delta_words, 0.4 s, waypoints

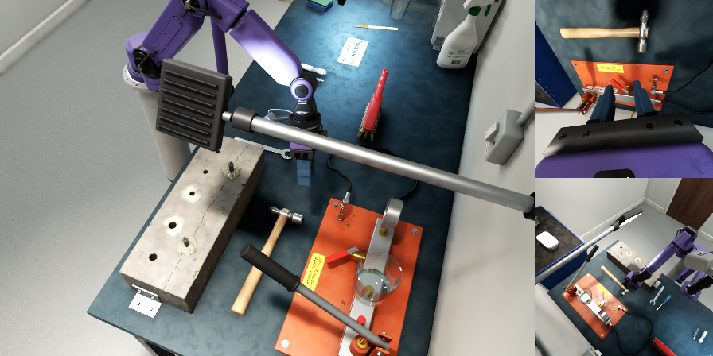R 87 768 560, 7 93 -37, 28 34 90, 34. Camera 983, 0 81 59, 100 0 0

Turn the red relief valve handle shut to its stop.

R right 40 down 60 near 64 tipnear 5 ccw 25 tipleft 4
